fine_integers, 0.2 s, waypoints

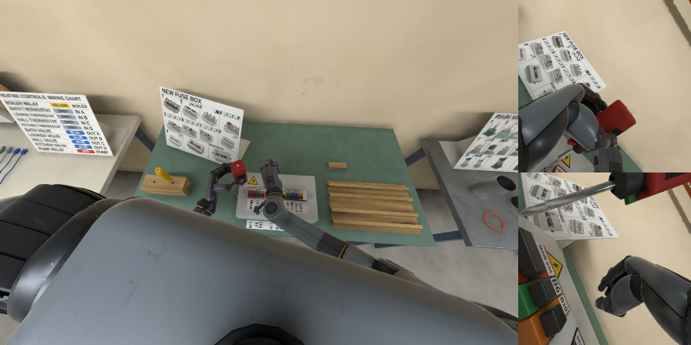R 470 70 955, 75 -7 -66, 57 58 59, 10, tips 17 33 124, 25 60 124, 6 60 125, -13 40 67. L 348 172 1094, 69 -72 0, -72 -69 0, 36, tips 17 -17 123, 26 -69 125, 6 -69 125, -15 -69 121. Base. Head 17 63. Camera 111 19 1626, 44 13 -89, 29 -96 0
47046,7022,95506,10986,20517,4117,1038,1668,3347,12374,2473,6046,12422,560,6025,12464,-1309,4008,6660,34847,17169,109419,17468,-7439,17458,3557,1663,-1721,12345,2554,-6909,12451,560,-6948,12460,-1459,-6943,12105,0,0,0,2980,10976

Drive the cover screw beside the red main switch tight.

47028,7013,95520,10986,20514,4120,1048,1674,3329,12378,2426,6053,12419,560,6028,12461,-1322,4034,6590,34848,17188,109377,17465,-7437,17452,2073,2135,-5741,11004,2363,-4793,11800,560,-5755,12051,-1364,-6314,11943,1,1,1,2978,10974
